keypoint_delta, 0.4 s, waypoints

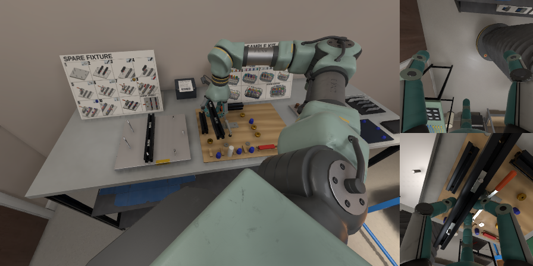R 68 433 489, -2 100 2, 99 1 14, 29, tips 0 -30 147, 18 10 144, -12 11 144. L -437 228 -95, 0 100 0, 73 0 68, 142, tips 0 82 147, 71 -41 147, -71 -41 147. Base. Head -43 49. Camera 551, 0 75 66, 100 0 0

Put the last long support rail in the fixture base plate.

R334515462512499504481500500t500519493i502491499m500486496 L499500499500499501501500501 B500500500
